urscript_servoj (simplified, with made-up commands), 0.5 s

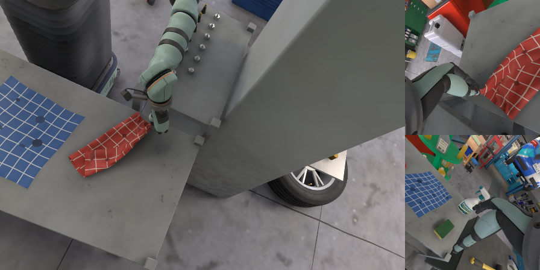R joints 141 45 -91 110 -110 93 -114, 404 23 1200, 0 0 -100, 100 0 0, 81, tips 13 -10 103, 18 89 104, 3 90 105. L joints 30 93 -24 80 106 -90 78, 442 605 981, -19 -24 -95, -58 -76 30, 0, tips 10 -33 105, 15 -44 106, 3 -40 106. Torso joints 250. Camera 775 655 1765, -43 12 -90, -33 90 27
right: servoj([2.4685, 0.7791, -1.5855, 1.9145, -1.9201, 1.6247, -1.9847])
right: rq_move(0)
right: set_thumb([0.013, -0.010, 0.103])
right: set_index([0.018, 0.089, 0.104])
right: set_middle([0.003, 0.090, 0.105])
left: servoj([0.5159, 1.6315, -0.4215, 1.3889, 1.8534, -1.5770, 1.3668])
left: rq_move(255)
left: set_thumb([0.010, -0.033, 0.105])
left: set_index([0.015, -0.044, 0.106])
left: set_middle([0.003, -0.040, 0.106])
set_torso([0.250])

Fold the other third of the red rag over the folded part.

right: servoj([2.4690, 0.7797, -1.5851, 1.9156, -1.9198, 1.6250, -1.9841])
left: servoj([0.6083, 1.5992, -0.4542, 1.3183, 1.9960, -1.7503, 1.4114])
left: set_thumb([0.014, -0.050, 0.100])
left: set_index([0.017, -0.032, 0.101])
left: set_middle([0.003, -0.034, 0.103])
